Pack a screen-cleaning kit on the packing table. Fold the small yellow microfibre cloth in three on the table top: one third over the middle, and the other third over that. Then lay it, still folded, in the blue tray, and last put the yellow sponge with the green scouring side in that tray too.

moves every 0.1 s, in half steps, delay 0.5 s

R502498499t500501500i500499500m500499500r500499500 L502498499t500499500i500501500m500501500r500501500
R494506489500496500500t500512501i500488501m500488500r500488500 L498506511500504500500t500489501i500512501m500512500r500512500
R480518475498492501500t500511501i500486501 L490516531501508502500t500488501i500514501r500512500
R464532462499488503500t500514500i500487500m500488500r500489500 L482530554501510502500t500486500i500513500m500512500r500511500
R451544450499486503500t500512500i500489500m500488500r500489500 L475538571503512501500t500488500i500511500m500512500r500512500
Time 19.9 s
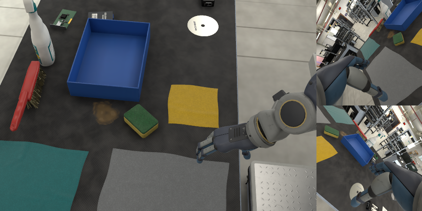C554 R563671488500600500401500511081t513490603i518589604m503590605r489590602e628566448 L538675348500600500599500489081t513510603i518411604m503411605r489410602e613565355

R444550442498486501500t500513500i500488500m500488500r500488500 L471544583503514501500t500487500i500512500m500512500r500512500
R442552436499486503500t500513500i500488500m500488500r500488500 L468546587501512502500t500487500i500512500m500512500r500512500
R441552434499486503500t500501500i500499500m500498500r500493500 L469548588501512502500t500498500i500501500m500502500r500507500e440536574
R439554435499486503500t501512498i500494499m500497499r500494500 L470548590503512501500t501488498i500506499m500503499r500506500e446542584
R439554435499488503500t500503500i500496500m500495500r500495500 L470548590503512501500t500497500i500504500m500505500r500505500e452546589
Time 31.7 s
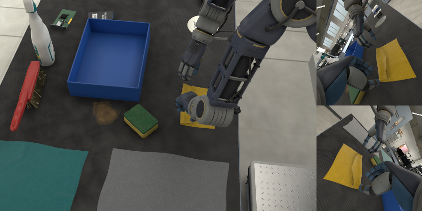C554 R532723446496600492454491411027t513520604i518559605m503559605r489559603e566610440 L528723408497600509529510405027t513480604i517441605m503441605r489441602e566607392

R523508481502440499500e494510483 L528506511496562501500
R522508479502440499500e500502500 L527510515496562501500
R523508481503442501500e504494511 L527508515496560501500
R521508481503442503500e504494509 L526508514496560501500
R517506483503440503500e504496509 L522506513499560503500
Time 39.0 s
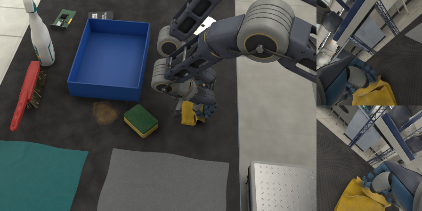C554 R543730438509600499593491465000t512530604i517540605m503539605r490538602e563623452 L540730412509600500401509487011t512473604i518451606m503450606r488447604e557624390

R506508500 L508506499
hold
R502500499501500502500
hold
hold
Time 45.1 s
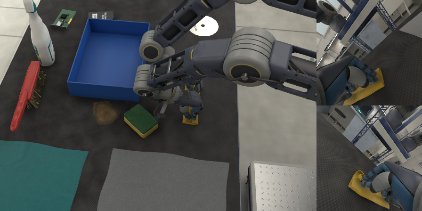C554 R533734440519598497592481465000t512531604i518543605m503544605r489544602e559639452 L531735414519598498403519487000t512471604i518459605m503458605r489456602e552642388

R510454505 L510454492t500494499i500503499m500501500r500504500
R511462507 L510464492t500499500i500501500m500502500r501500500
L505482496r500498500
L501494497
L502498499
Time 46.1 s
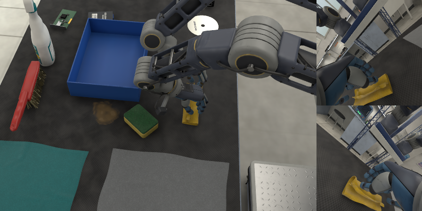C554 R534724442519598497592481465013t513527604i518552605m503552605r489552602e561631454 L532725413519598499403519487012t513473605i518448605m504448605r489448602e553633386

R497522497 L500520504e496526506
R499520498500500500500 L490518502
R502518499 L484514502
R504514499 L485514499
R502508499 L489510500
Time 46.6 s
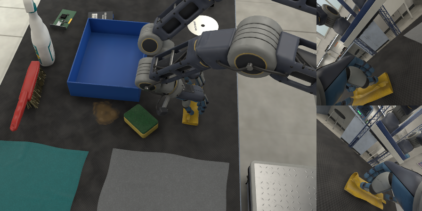C554 R532729440519598497592481465013t513527604i518552605m503552605r489552602e560636452 L533729414519598498403519487012t513473605i518448605m504448605r489448602e553635388

R502504499 L494506500
L500504500
hold
hold
hold
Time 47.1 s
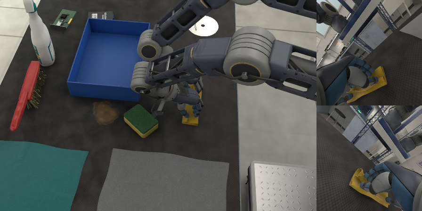C554 R532733440520598497592481465013t513527604i518552605m503552605r489552602e559639452 L529733415520598499403519487012t513473605i518448605m504448605r489448602e552642388

Rt500504500i500495500m500495500r500495500
hold
Rt500504500i500495500m500495500r500495500
Rt500504500i500495500m500495500r500495500
Rt500504500i500495500m500495500r500495500
Rt500504500i500494499m500495500r500495500
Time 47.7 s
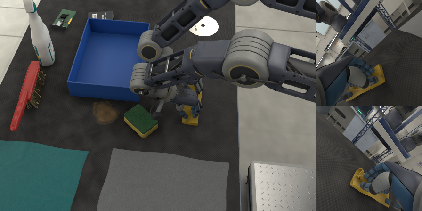C554 R532734440519598497592481465013t513527604i518552605m503552605r489552602e559640452 L529734415519598499403519487012t513473605i518448605m504448605r489448602e552644389

Rt500504500i500494499m500495500r500494500
Rt500506500m500494500
Ri500494498
Rt500509497i499495498m500497498
Rt501514495i499492497m501496497
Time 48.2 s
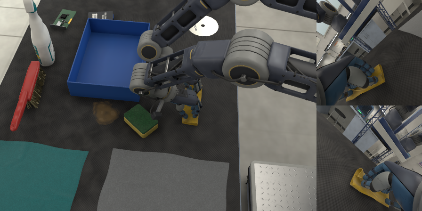C554 R532733440519598497592481465000t513532604i518545606m503544605r489544602e559640452 L529734415519598499403519487012t513473605i518448605m504448605r489448602e552644389

Rt501517494i498490497m501496498
hold
hold
hold
hold
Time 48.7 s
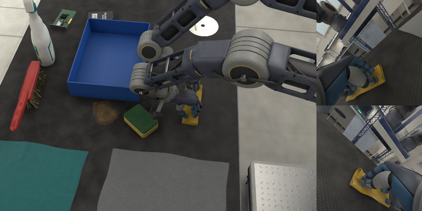C554 R532733440519598497592481465000t512533606i518543606m503538605r489539602e559640452 L529734415519598499403519487012t513473605i518448605m504448605r489448602e552644389

R500494500
R499490498
R496488500
R493490503
R493498503
R494504502
R494506502
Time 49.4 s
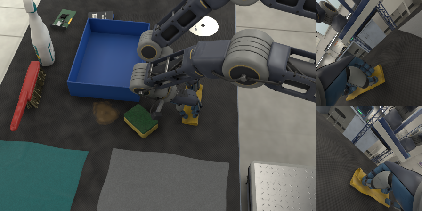C554 R532733440519598497592481465000t512536605i517541605m504538606r489539602e559640452 L529734415519598499403519487012t513473605i518448605m504448605r489448602e552644389

R498506501t502513495
R498504501t502508497i500496499m499501499r500503500
R498500501t501498499i501505500m499508500r500509500
R497496499t501492500i500510501m499513500r500511500
Rt500491500i500511501r500508499
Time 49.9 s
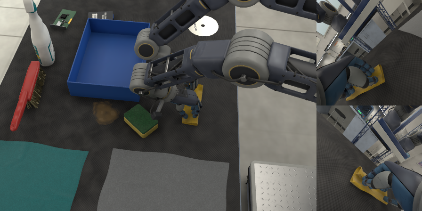C554 R529733441519598497592481465000t512536605i517541605m504538606r489539602e558642451 L529734415519598499403519487012t513473605i518448605m504448605r489448602e552644389

R500496500i500506500m500507500r500507500
Ri500502499r500504500
hold
hold
R503486501
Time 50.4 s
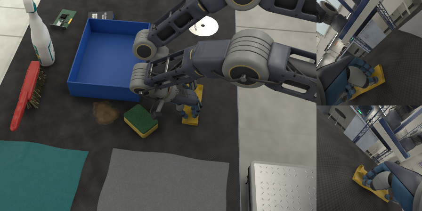C554 R528733441520598497592481465003t513532604i518548606m503547605r489547602e558643451 L529734415519598499403519487012t513473605i518448605m504448605r489448602e552644389

R507472502
R523470504
R536476506
R543486505
R542500503
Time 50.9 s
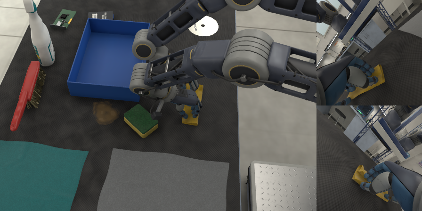C554 R528733441519598497592481465012t512527604i518552605m503552605r489552602e558642451 L529734415519598499403519487012t513473605i518448605m504448605r489448602e552644389

R530512500
R515516499
R500514500
R488508502
R484508502
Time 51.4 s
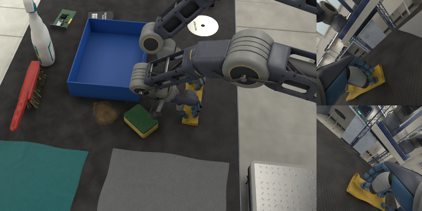C554 R534727442519598497592481465012t512527604i518552605m503552605r489552602e561633454 L529734415519598499403519487012t513473605i518448605m504448605r489448602e552644389

R483510500
R483508500
R485508501
R492506501
R496504500
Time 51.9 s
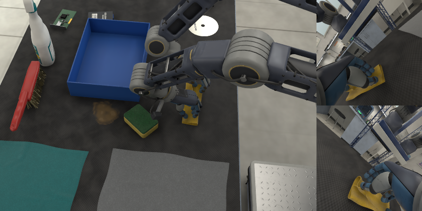C554 R537731443519598497592481465012t512527604i518552605m503552605r489552602e561634455 L529734415519598499403519487012t513473605i518448605m504448605r489448602e552644389

hold
hold
hold
R502486499 L501476497
R502474499t500493500i500506500m500506500r500506500 L501452491
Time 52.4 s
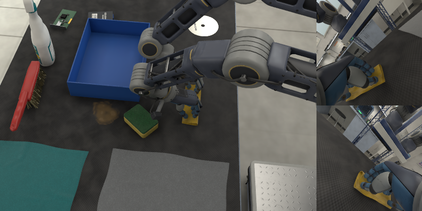C554 R532734443520598497592481465012t512527604i518552605m503552605r489552602e559641454 L529734415519598499403519487012t513473605i518448605m504448605r489448602e552644389

R503468497t500492500i500508500m500508500r500507500 L498440467501492502500
R505468492501498502500i500506500m500506500e502468489 L497440441500480504500
R508474482500492506500e503462484 L496442422499468509500
R510482475502486510500 L496444414500460511500
R513492472500484513500 L494444410498458511500
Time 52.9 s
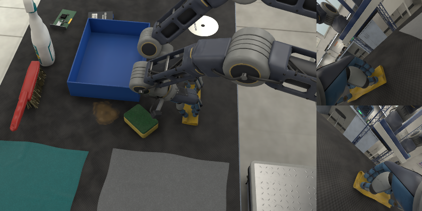C554 R532732443519598497592481465012t512527604i518552605m503552605r489553602e559640454 L528731415519598499403519487012t513473605i518448605m504448605r489448602e552642388

R513496467500484513500 L495444412498456511500
R513498467500484513500 L496446414496456512500e530430444
R511498468500484513500 L495448419495458510500
R513498472499486513500 L496454431495462508500
R511498472498486511500 L498464443496470508500
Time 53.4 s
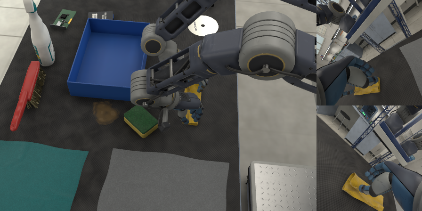C554 R533726439514599499595486472027t512520604i518559605m503559605r489559602e560631451 L527715396512599502408512462012t513473605i518448605m504448605r489448602e554621374

R509498484 L500480470498482505500
hold
R502498499501500502500 L502498499
hold
hold
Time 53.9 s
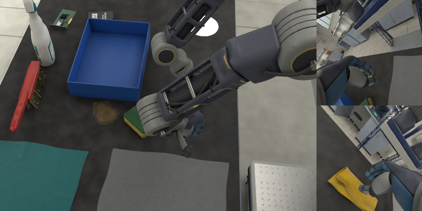C554 R536726430501600500599499488027t512519604i518559605m503559605r489559602e562621446 L524701374501600501431501428012t513473605i518448605m504448605r489448602e563600357

hold
hold
hold
R503500501 L503500503
hold
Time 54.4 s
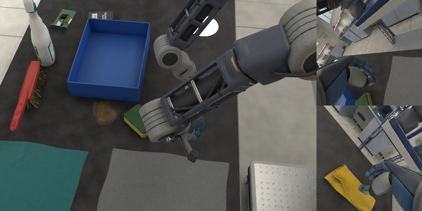C554 R536726429500600500599500489027t512519604i518559605m503559605r489559602e562620445 L524701372500600500433500426012t513473605i518448605m504448605r489448602e564599356

R503498501
hold
hold
R504518499500500504500
R505536496501500508500
R506538498501500508500
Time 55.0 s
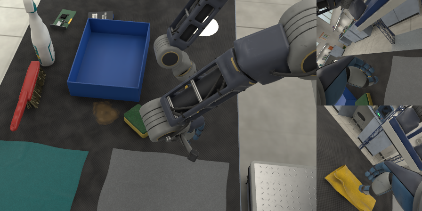C554 R536726429500600500599500489027t512519604i518559605m503559605r489559602e562620445 L524701373500600500433500426012t513473605i518448605m504448605r489448602e564599357

R506528498501500508500
R504516499500500504500
hold
hold
hold
hold
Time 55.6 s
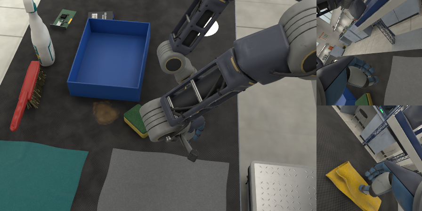C554 R537734429494600501599506489027t512519604i518559605m503559605r489559602e561623445 L524701373500600500433500426012t513473605i518448605m504448605r489448602e564599357

hold
R502500499
R502502499
R502504499
R503504501
R503504501
Rt500505500i500496500m500495500r500495500
R500504500
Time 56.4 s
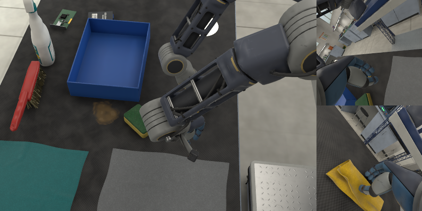C554 R537735429494600500599506489027t512519604i518559605m503559605r489559602e561623446 L524701373500600500433500426012t513473605i518448605m504448605r489448602e564599357

Rm500495500r500495500
Rt500504500i500496500m500495500r500495500
Rt500504500m500495500r500495500
Rt500504500i500495500m500495500r500495500
Rt500504500i500495500m500495500r500495500
Rt500505500i500494500m500495500r500495500
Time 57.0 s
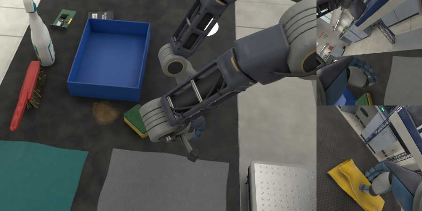C554 R537736429494600500599506489022t512522604i518558605m503555605r489556602e561624445 L524701373500600500433500426012t513473605i518448605m504448605r489448602e564599357

Rt500505500i500493499m500495500r500495500
Rt500505500i500492499m500494500r500495500
R499504503t500506499i500492499m500494499r500495500
Rt500506500i500495500m501498499r500495500
R502504499t500507500i500494500r500496500
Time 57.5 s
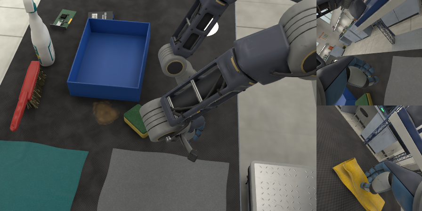C554 R537735429495600501599505489013t512527605i518557606m503548605r489548602e561624445 L524701373500600500433500426012t513473605i518448605m504448605r489448602e564599357

Rt500502499i500494500
Ri500493499
R503506501i500492498
hold
Rt500509498i499496498m500498499
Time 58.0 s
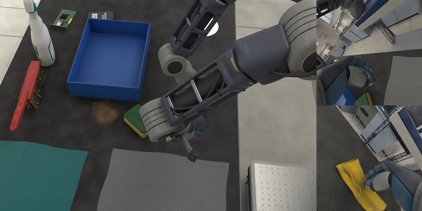C554 R537735429494600500599506489003t513531605i518549606m503544606r489541602e561624446 L524701373500600500433500426012t513473605i518448605m504448605r489448602e564599357

Rt501514495i498494497m500497498
Rt501518494i498491497m500496498
R502506499
Rt502516494
Ri500490496m500495498
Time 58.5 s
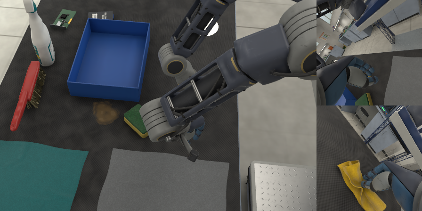C554 R537736429494600500599506489000t513531605i519543606m504544605r489539602e561624446 L524701373500600500433500426012t513473605i518448605m504448605r489448602e564599357

Rt502517494
hold
hold
R500488500m501495498
R498474501499500496500i498490496
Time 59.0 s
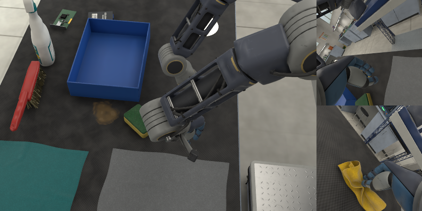C554 R536736429493600501599507489000t512533605i517543606m503544605r489539602e561624446 L524701373500600500433500426012t513473605i518448605m504448605r489448602e564599357

R496456501500500494500t502518493
R496440500
R494430500500500496500
R494428502500500494500
R493434503
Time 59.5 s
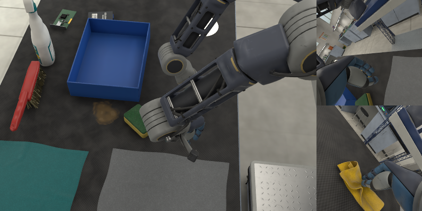C554 R536734429494600500599506489000t513533605i518542605m503542605r489538602e561623446 L524701373500600500433500426012t513473605i518448605m504448605r489448602e564599357

R494442500499500498500
R497466499
R500488500
hold
hold
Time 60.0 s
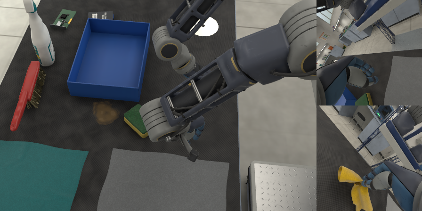C554 R534717429499600500599501489000t512533605i517542605m504542605r489538602e564615446 L524701373500600500433500426012t513473605i518448605m504448605r489448602e564599357

hold
hold
hold
hold
hold
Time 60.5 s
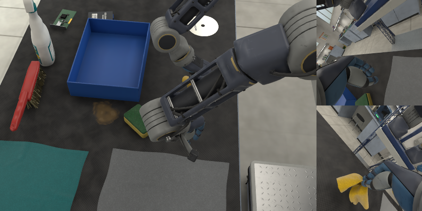C554 R533711429499600500599501489000t512533605i517542605m504542605r489538602e566612446 L524701373500600500433500426012t513473605i518448605m504448605r489448602e564599357

hold
hold
hold
R500498500
R488500502
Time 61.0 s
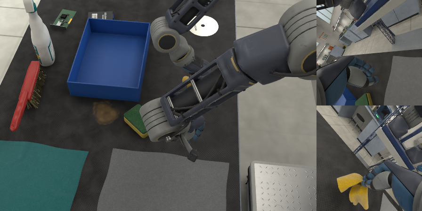C554 R533711429499600500599501489000t512533605i517542605m504542605r489538602e566612446 L524701373500600500433500426012t513473605i518448605m504448605r489448602e564599357

R475504503
R469506503
R465506504
R467510504
R473516502
R489524500
R508528499
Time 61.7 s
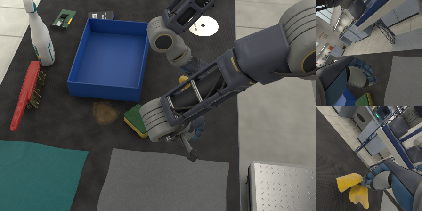C554 R530712430500600500599500489000t512533605i517542605m504542605r489538602e564615445 L524701373500600500433500426012t513473605i518448605m504448605r489448602e564599357

R523526498
R531522497
R533518496
R533514496
R521506499
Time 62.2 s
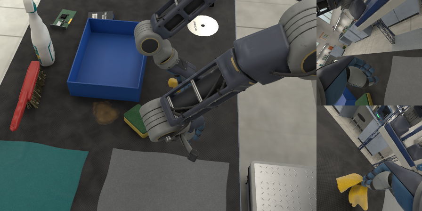C554 R523716430500600500599500489000t512533605i517542605m504542605r489538602e561622444 L524701373500600500433500426012t513473605i518448605m504448605r489448602e564599357

hold
hold
hold
R512506498
R520512497
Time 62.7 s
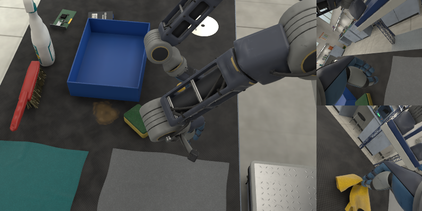C554 R531723429500600500599500489000t512533605i517542605m504542605r489538602e562621445 L524701373500600500433500426012t513473605i518448605m504448605r489448602e564599357

R523516498
R519518499
R517520500
R511522500
R508524499
R506522498
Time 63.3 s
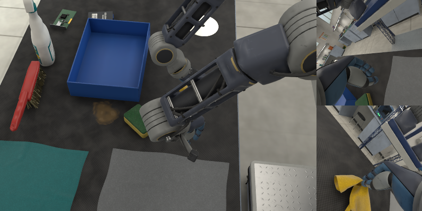C554 R533725429499600500599501489000t512533605i517542605m504542605r489538602e562621446 L524701373500600500433500426012t513473605i518448605m504448605r489448602e564599357

R506512498
hold
R503498501
hold
Rt502517494
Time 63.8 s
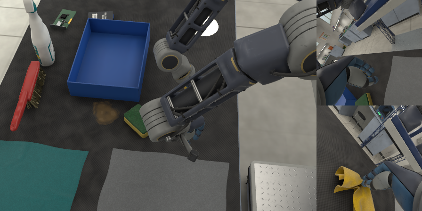C554 R536730429499600500599501489000t512533605i517542605m504542605r489538602e561624446 L524701373500600500433500426012t513473605i518448605m504448605r489448602e564599357

Rt502511496i500496498m500500499r500504500
Rt501498499i501506500m500508500r500512501
Rt501490499i501513500m500513500r500516500
Rt501488500i501514500m500513501r500511500
Ri500511499m500508500r501508499
Rt500495500i500504500m500503500
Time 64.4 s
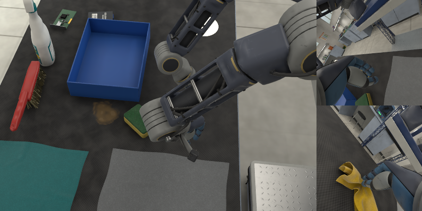C554 R536732429499600500599501489000t512533605i517543605m504542605r489539602e561625446 L524701373500600500433500426012t513473605i518448605m504448605r489448602e564599357

Rt500499500r500503500
hold
R502496499
R502490499
R502478499e504484492
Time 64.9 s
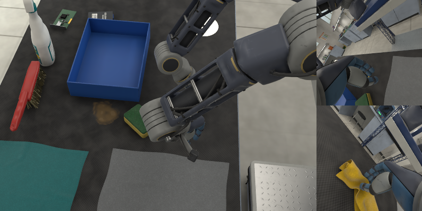C554 R536732429499600500599501489021t513523605i518556606m503556605r489554602e561625446 L524701373500600500433500426012t513473605i518448605m504448605r489448602e564599357

R502470499
R501466502
R500464504
R496470512500504500500
R491478522499508498500
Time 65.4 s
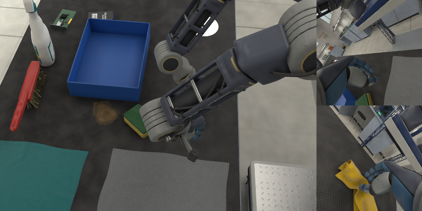C554 R536730429499600500599501489022t513522605i518557606m503557605r489557602e561623446 L524701373500600500433500426012t513473605i518448605m504448605r489448602e564599357

R490486529499512498500
R488492530500514500500
R487494533500514500500
R486494531500514500500
R488492530500514500500
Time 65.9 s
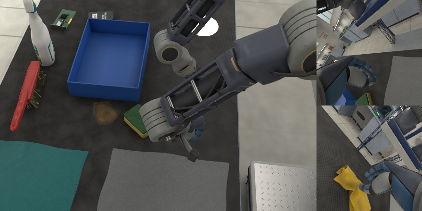C554 R535723431500600500599500487022t513522605i518557606m503557605r489557602e563618446 L524701373500600500433500426012t513473605i518448605m504448605r489448602e564599357

R489494528502514499500
R493496515500510500500
R500498504
hold
hold
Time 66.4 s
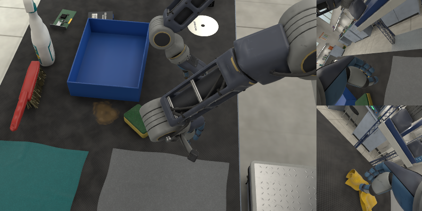C554 R532721439500600500597500474022t513522605i518557606m503557605r489557602e564619452 L524701373500600500433500426012t513473605i518448605m504448605r489448602e564599357

R502502499t500503500i500498500r500497500 L499506520500518500500t500503500i500498500m500497500r500497500
R502506499502502499500t500507499i500495499m500498500 L495516543500534500500
R502506499502504499500t500502500i500498500m500499500 L492524563500540500500i500498500
R502506499501504502500t500507498i500496499m500497499 L491528574500540500500
R502506499501504502500t500501500i500499500m500499500 L491532585500540500500
